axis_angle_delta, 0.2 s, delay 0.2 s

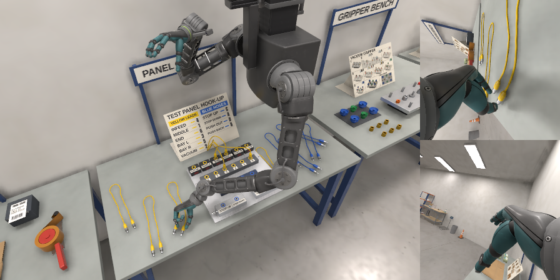R 440 58 737, 47 60 -65, 63 28 72, 96, tips 15 -12 123, 21 106 124, 4 106 125, -13 107 122. L 541 276 41, 32 59 -75, -88 48 0, 14, tips 15 -26 125, 15 -67 126, 6 -43 74, -10 -40 66. Base. Camera 481 895 1109, -14 -72 -68, -96 27 -9

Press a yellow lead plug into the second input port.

right position: 0.0 0.0 0.0
left position: -0.4 0.0 -2.7; rotation: -0.27 0.11 -0.96 0.1; gripper: 1.4; thumb: 0.0 0.0 0.0; index: 0.0 0.1 0.0; middle: 0.0 0.0 0.0; ring: 0.0 0.0 0.0
base: 0.0 0.0 0.0
